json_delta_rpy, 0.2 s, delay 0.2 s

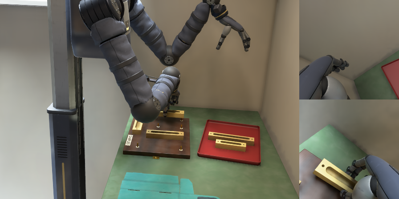R 276 137 54, -1 0 -100, -1 100 0, 29, tips 15 25 124, 24 69 125, 6 68 125, -10 43 56, -22 42 51. L 542 222 331, 0 0 -100, -100 0 0, 96, tips 15 12 123, 21 -106 124, 4 -106 125, -13 -107 122, -28 -104 102. Camera 318 -1409 683, -7 93 -35, 100 8 4

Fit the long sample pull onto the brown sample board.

{"right": {"position": {"x": 0.0, "y": 0.2, "z": -4.9}, "grip": 0.15}}
